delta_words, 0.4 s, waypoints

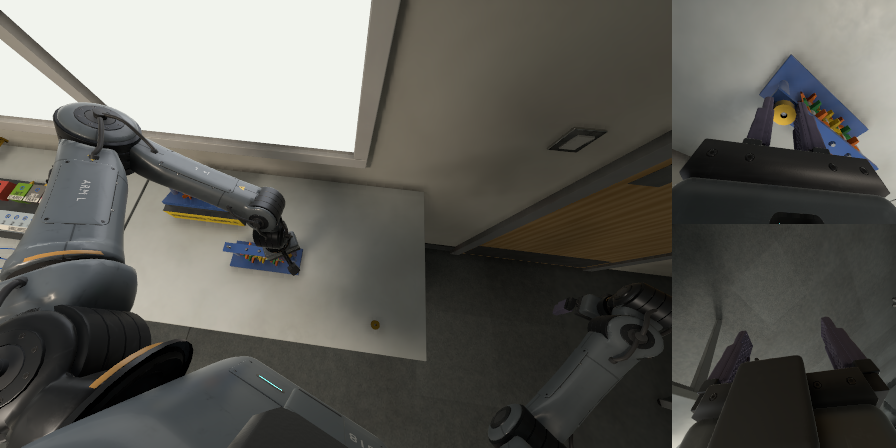R 676 668 -24, 28 94 -17, 78 -33 -53, 94. L -158 726 175, 0 100 0, -92 0 -38, 29. Base. Head 28 69. Camera 850, 0 93 36, 100 0 0

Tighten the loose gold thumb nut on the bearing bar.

R left 1 away 1 L left 1 up 1 away 2 ccw 6 open 13 B500500500
